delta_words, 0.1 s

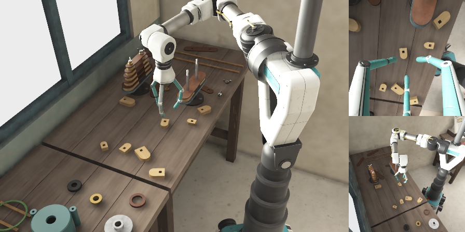R -59 942 1216, 0 100 1, 71 1 -70, 65, tips 0 -39 199, 33 19 199, -34 19 199. Base. Camera 1051, -2 63 78, 100 3 0

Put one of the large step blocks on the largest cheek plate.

R left 35 down 2 near 62 cw 6 open 1t500500501i501501501m499500501 B500500500
